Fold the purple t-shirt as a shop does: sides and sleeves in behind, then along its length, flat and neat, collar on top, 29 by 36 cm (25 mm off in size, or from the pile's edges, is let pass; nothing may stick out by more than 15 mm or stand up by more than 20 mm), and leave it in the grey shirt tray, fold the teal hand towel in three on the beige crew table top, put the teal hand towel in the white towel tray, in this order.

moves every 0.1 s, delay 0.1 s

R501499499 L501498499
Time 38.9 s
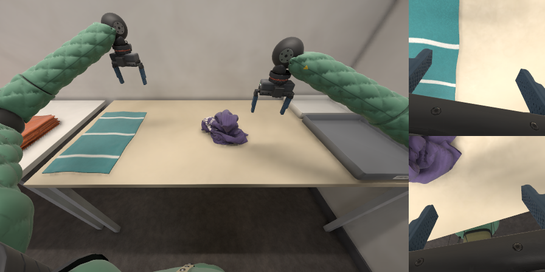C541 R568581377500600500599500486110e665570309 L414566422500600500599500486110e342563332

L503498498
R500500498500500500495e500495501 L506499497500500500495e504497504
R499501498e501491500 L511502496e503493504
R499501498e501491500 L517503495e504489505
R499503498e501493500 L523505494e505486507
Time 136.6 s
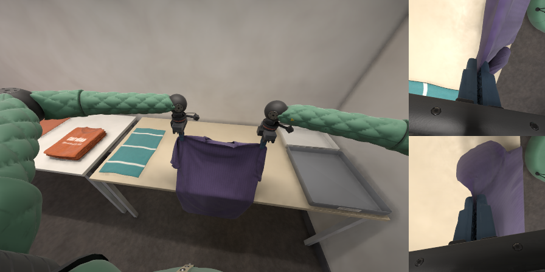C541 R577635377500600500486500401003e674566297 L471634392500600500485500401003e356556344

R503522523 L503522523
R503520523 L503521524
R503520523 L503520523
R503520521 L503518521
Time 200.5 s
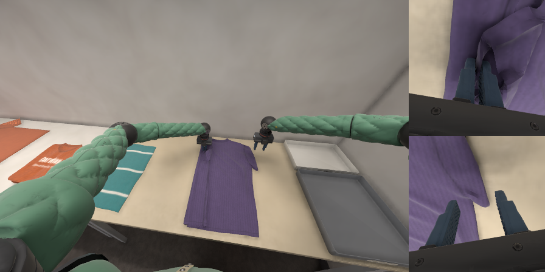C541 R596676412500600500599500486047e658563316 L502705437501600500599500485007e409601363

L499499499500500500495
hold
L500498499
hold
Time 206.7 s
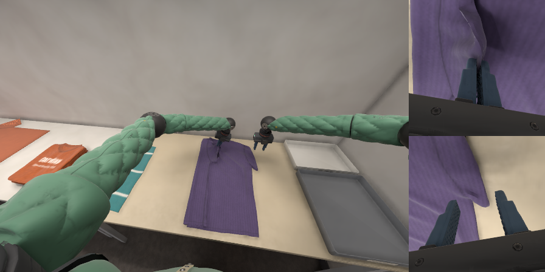C541 R595676412500600500599500486047e657563316 L528692437473596504595527486004e442593369

L508508497501500505500
L510509497501500506500
L509510497501500506500
L511510496501500506500
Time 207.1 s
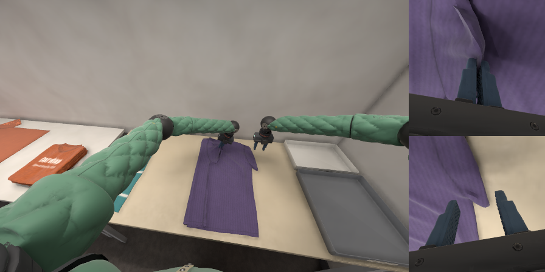C541 R595676412500600500599500486047e657563316 L532697436466594505593534486004e451595368

L509509497502500506500
L509509496502500506500
L508509496501500506500
L508508496501500505500
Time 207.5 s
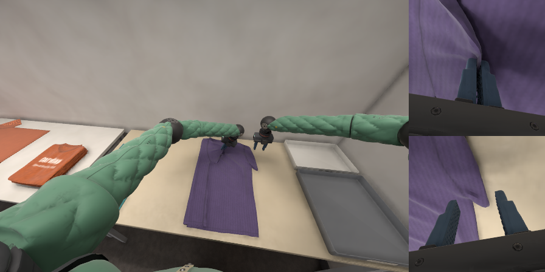C541 R595676412500600500599500486047e657563316 L536701435458591506590543487004e461598365

L507505497501501504500
L505504497501501503500e533509489
L501501498500500502500
hold
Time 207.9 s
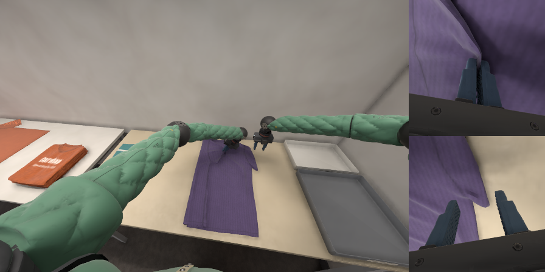C541 R595676412500600500599500486047e657563316 L539705434453588507587548487004e470601363

hold
hold
L500498499500500500514
L501497498500500500522
L501496498
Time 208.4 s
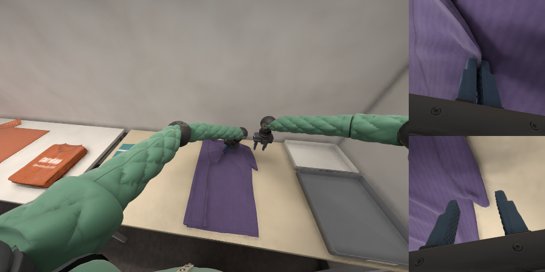C541 R595676412500600500599500486047e657563316 L539704434453588507587548487004e471600363

L501494498501500500523
L502493498500500499500
L503491497500500498519
L504489496500500497500
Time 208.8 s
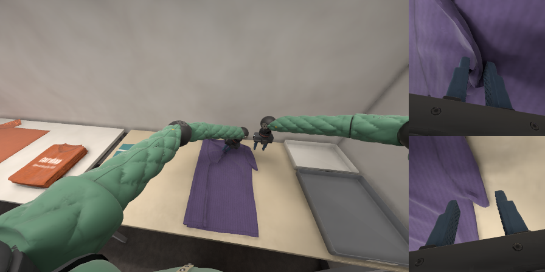C541 R595676412500600500599500486047e657563316 L541703434453588507587547487027e471600363

L505487495500500495500
L505485495499500494500
L504485495499500494500
L503485494499500493500
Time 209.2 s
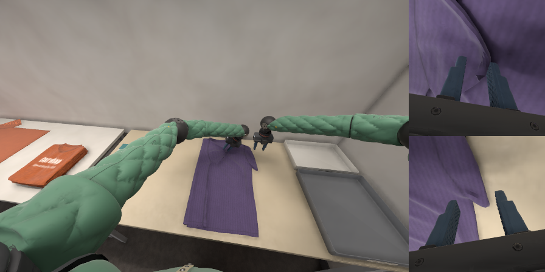C541 R595676412500600500599500486047e657563316 L543698433459591507590542487028e466597365

L502485493499500493504
L498483489499500493500
L496482481498500492506e479495504
L491480474498500491500e469494505
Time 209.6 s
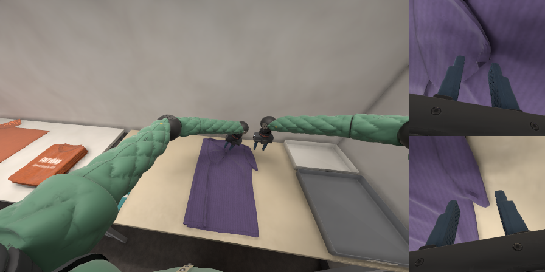C541 R595676412500600500599500486047e657563316 L544693430467594506593533486032e458594367

L490479470499500492500e466496503
L491483472499500493500e473500501
L493488479499500495500
L496493488
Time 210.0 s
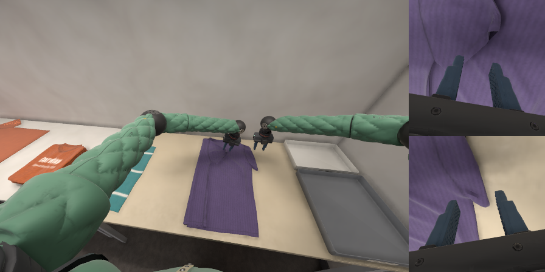C541 R595676412500600500599500486047e657563316 L541685419478598504596522485034e442590370

L498497495499499499505
hold
hold
L499498499500500500497
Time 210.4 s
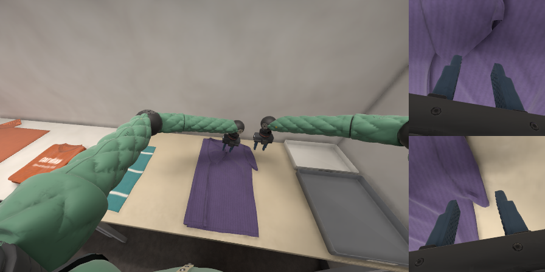C541 R595676412499600500599501486047e657563316 L540684417481598503597520486039e438590370

hold
hold
hold
hold
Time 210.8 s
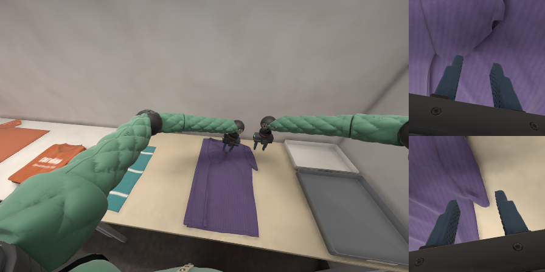C541 R595676412500600500599500486047e657563316 L541684416481598503597520486036e438590370

R499499500 L500499497
R499500501 L500498494
R498501503 L501498489500500499505
R498502505501500501500 L502497485500500499503
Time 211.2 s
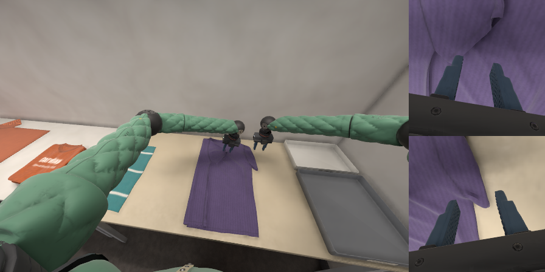C541 R595677412499600500599500486047e657563316 L541684415481598503597520486036e438590370

R498503506 L503498480
R499505507500500501500 L505497476500500499504
R499506508500500501500 L506497473e504504499
R499507510501500502500 L506497470499500498503e503504499
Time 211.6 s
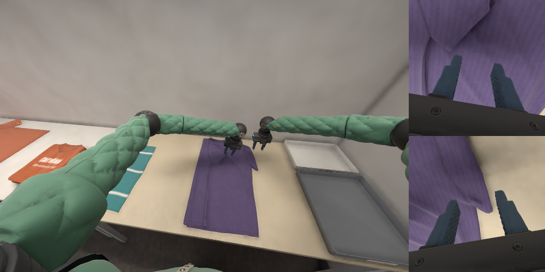C541 R595679416498600500599502486047e655565318 L543683407482598503597518486040e436591369

R498507510501500502500 L507497467e504504499
R498507511501500502500 L507497465500500498500
R497507511500500502500 L508497464500501498500
R498507511500500502500 L507497462499500498500
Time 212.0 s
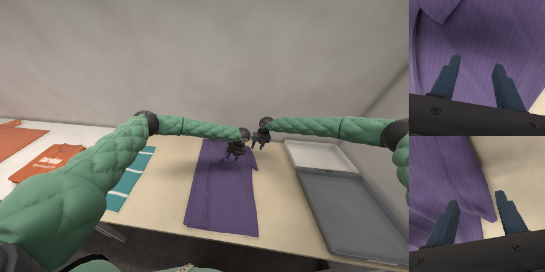C541 R594683420495600501599505486047e653568320 L546683394484599503598516486042e435591369

R498507511 L508497461499500498500
R498507510501500502500 L508497460500500498503e506508498
R498506509 L508497461500500498500e508505499
R499505508501500501503 L508497462499500498503
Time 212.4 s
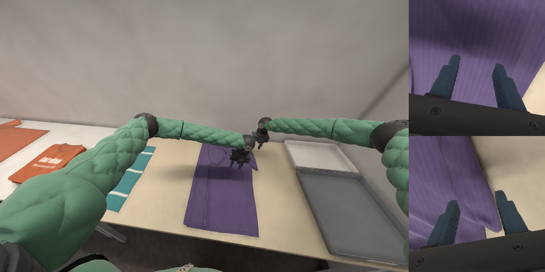C541 R594686425492600501599508486047e650572322 L550682378487599503598513485045e435594369

R499503508501500501500 L507498463
R498503506 L506498463499500499500
R498501504500500501500 L506498465500500499500
R498501501500500501496 L506498466500500498500e508508498
